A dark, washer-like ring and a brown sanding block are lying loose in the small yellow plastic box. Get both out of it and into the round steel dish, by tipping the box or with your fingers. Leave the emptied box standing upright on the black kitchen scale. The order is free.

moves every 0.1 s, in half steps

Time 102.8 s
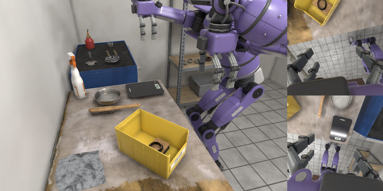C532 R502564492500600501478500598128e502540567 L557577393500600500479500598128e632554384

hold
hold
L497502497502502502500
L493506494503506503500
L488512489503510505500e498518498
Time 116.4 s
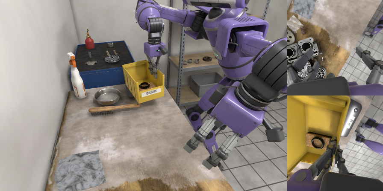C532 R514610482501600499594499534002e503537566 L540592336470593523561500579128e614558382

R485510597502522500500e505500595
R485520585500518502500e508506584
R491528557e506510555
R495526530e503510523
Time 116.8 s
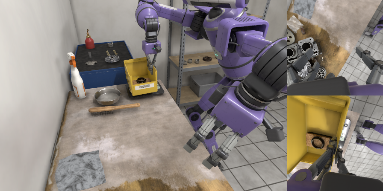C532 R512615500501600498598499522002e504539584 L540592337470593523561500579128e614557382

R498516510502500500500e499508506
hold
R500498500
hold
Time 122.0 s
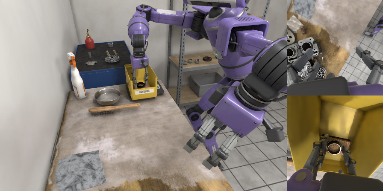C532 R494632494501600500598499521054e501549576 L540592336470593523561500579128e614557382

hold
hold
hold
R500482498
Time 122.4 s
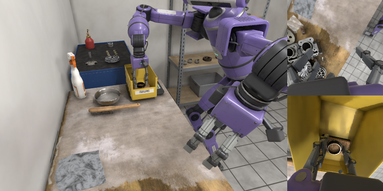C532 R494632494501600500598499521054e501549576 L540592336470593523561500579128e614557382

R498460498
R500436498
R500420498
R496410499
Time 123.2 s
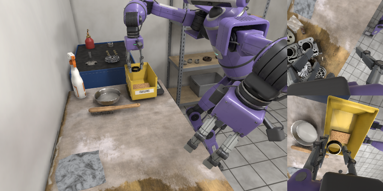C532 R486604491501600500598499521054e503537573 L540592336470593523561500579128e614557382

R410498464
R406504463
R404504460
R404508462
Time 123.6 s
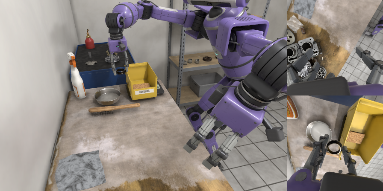C532 R466604482502600500598498521054e502542558 L540592336470593523561500579128e614557382

R407520465
R422544472 L500500500500500500500
R437566478499500506500
R460582485
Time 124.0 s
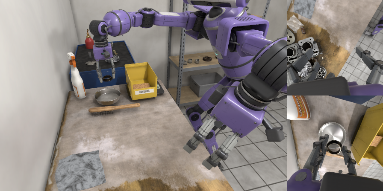C532 R449613476502600499598498521054e504552538 L540592336470593523561500579128e614557382

R483586492
R494570499
R498548500
R500522500500500502500
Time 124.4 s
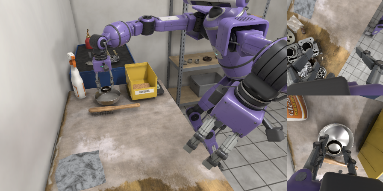C532 R446628475501600499598500521054e504560536 L540592336470593523561500579128e614557382

hold
R500500502
hold
hold
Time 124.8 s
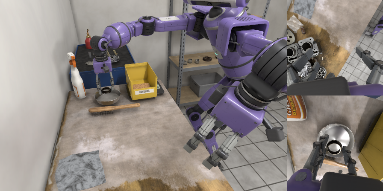C532 R446629475500600499598500521054e504560536 L540592336470593523561500579128e614557382

hold
R505516507
R507534514500500498500
R506548511
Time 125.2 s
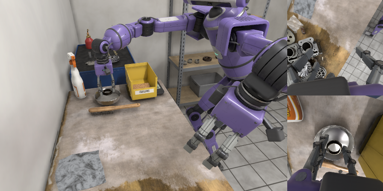C532 R447633477501600499598500521054e503562539 L540592336470593523561500579128e614557382

R503548505
R502540500
R500528498500500502515
R500514500500500500512
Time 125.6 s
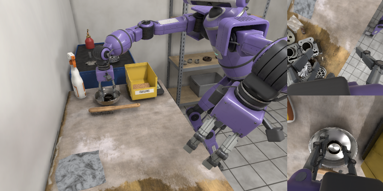C532 R448642477501600499598500521054e503567539 L540592336470593523561500579128e614557382

R500504500500500500500
hold
hold
hold
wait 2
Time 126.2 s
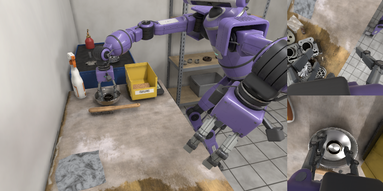C532 R448642477501600499598500521066e503567539 L540592336470593523561500579128e614557382

R500480500
R500456500500498500518
R502432500500488500500
R502416502500476500500e499448506
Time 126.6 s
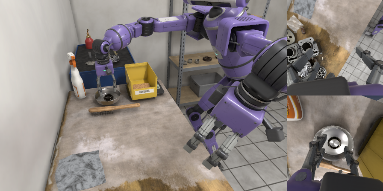C532 R448630477500600499596500527067e503562540 L540592336470593523561500579128e614557382

R502406502500458500500
R503408503500444498500
R515416507502440498500
R530420511500440500500
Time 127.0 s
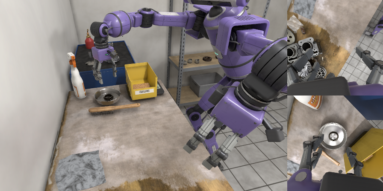C532 R450610479500600500577500564084e503550543 L540592336470593523561500579128e614557382

R555442518500440500500
R574466527500440498500
R586488529500440498500
R588500530500440498500
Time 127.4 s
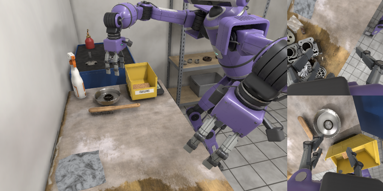C532 R467604485500600500539500592084e501543559 L540592336470593523561500579128e614557382

R587504532503440497500e501490562
R585504531503440497500e502492554
R586504529500440498500e503496552
R580504526500446498500e503496542
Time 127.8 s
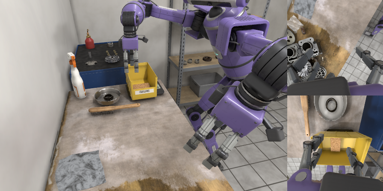C532 R485604492499600500493500600084e502541573 L540592336470593523561500579128e614557382

R564508524501464496500e503500531
R546506516501482496500
R523504509501492496500 L500502500
R506500501500498498500
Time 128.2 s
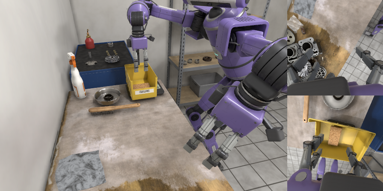C532 R493605495500600501479499598084e503541578 L540592336470593523561500579128e614557382

hold
hold
hold
hold
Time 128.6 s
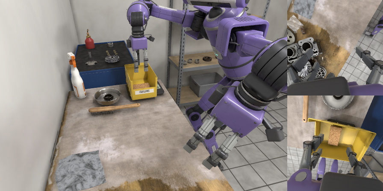C532 R493605495501600501479499598084e502541578 L540592336470593523561500579128e614557382

R500516498
R501534496
R503554497
R503570497
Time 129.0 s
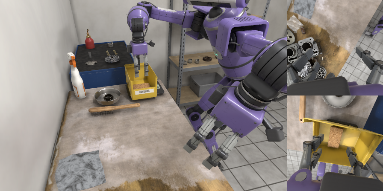C532 R494614495501600501479499598084e502545577 L540592336470593523561500579128e614557382

R501580496
R498582498e493536492
R498572500
R502558502
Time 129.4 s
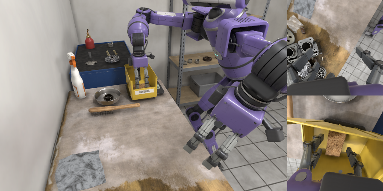C532 R493631494501600501479499598084e500553575 L540592336470593523561500579128e614558382

R502542500
R502532500
R500516500
hold
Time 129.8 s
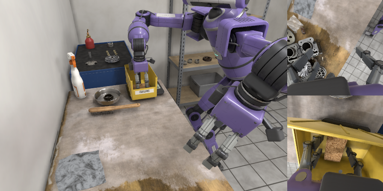C532 R494637494501600501479499598084e500557575 L540592336470593523561500579128e614557382

R500500500
R500500500500500500460
R500500500500500500460
R500500500500500500460
hold
R500500500500500500460
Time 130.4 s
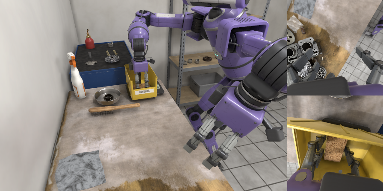C532 R494637494501600501479499598062e500557575 L540592336470593523561500579128e614557382

R500500500500500500460
R500500500500500500490
R500500500500500500490
R500500500500500500490
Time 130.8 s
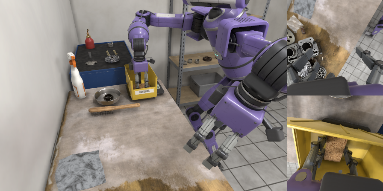C532 R494637494501600501479499598061e500557575 L540592336470593523561500579128e614557382

hold
hold
hold
hold
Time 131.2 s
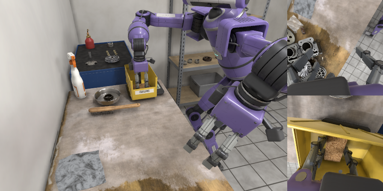C532 R494637494501600501479499598061e500557575 L540592336470593523561500579128e614557382

R500480500
R498454500
R500424500
R502404502
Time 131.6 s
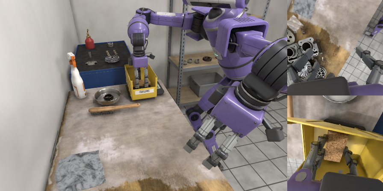C532 R494627494500600501479499598061e500553576 L540592336470593523561500579128e614557382

R502394500
R498396500e511444498
R481414492
R458438485
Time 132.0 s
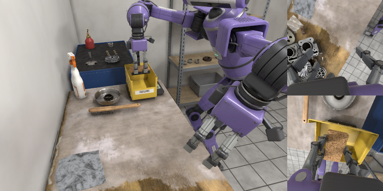C532 R492605494500600501479499598061e502541576 L540592336470593523561500579128e614557382

R429468476
R407488467
R397500465
R395502464
